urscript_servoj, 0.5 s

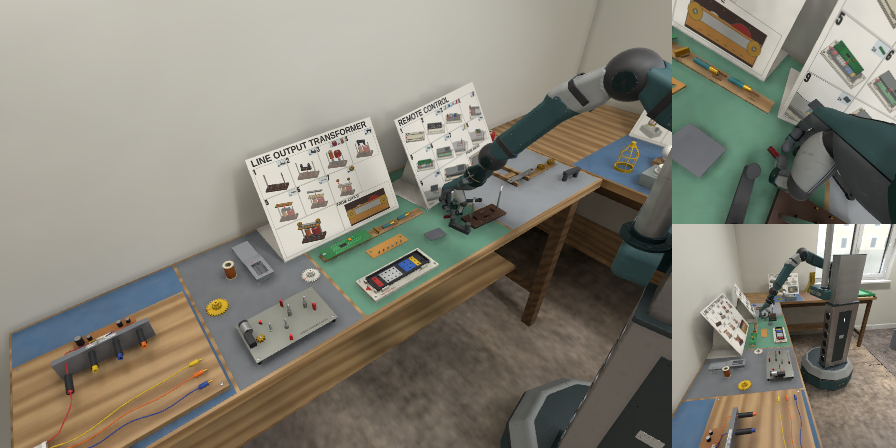R joints -87 59 84 9 21, 71 642 12, -22 -10 -97, 34 92 -18, 2, tips 18 34 105, 19 58 107, 6 44 72. Torso joints 646. Base. Camera -889 181 785, 56 56 -61, 67 -74 -6
servoj([-1.5129, 1.0313, 1.4648, 0.1508, 0.3660])
rq_move(250)
set_thumb([0.018, 0.034, 0.105])
set_index([0.019, 0.058, 0.107])
set_middle([0.006, 0.044, 0.072])
set_torso([0.646])
set_base([0.000, 0.000, 0.0000])

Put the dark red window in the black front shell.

servoj([-1.5113, 1.0655, 1.4457, 0.1345, 0.3651])
rq_move(248)
set_thumb([0.018, 0.034, 0.106])
set_index([0.019, 0.060, 0.108])
set_middle([0.006, 0.044, 0.073])
set_base([0.000, 0.000, 0.0001])
